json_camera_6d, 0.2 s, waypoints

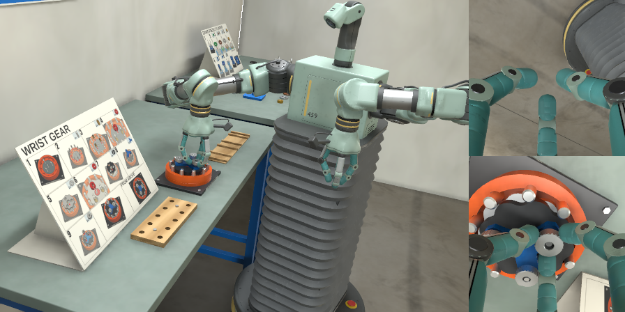R -118 13 1468, -11 91 39, -36 33 -87, 22, tips 0 -17 147, 18 11 146, -16 10 147. L 273 65 1290, -10 91 39, -75 -33 57, 21, tips 0 18 146, 16 -9 147, -16 -9 147. Base. Camera 676, 11 -91 -39
{"right": {"position": [-0.118, 0.013, 1.468], "rotation": [0.928, 0.233, -0.292, -0.358, 0.333, -0.872], "gripper": 0.022, "thumb": [0.000, -0.017, 0.147], "index": [0.018, 0.011, 0.146], "middle": [-0.016, 0.010, 0.147]}, "left": {"position": [0.273, 0.065, 1.290], "rotation": [-0.652, 0.234, -0.721, -0.751, -0.331, 0.572], "gripper": 0.021, "thumb": [0.000, 0.018, 0.146], "index": [0.016, -0.009, 0.147], "middle": [-0.016, -0.009, 0.147]}, "base": [0.000, 0.000, 0.000]}

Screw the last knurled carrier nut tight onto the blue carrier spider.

{"right": {"position": [-0.118, 0.013, 1.468], "rotation": [0.987, 0.048, 0.152, 0.120, 0.404, -0.907], "gripper": 0.027, "thumb": [0.000, -0.020, 0.147], "index": [0.021, 0.012, 0.146], "middle": [-0.019, 0.011, 0.147]}, "left": {"position": [0.273, 0.065, 1.290], "rotation": [-0.652, 0.235, -0.721, -0.751, -0.332, 0.571], "gripper": 0.021, "thumb": [0.000, 0.018, 0.146], "index": [0.016, -0.009, 0.146], "middle": [-0.017, -0.009, 0.146]}, "base": [0.000, 0.000, 0.000]}
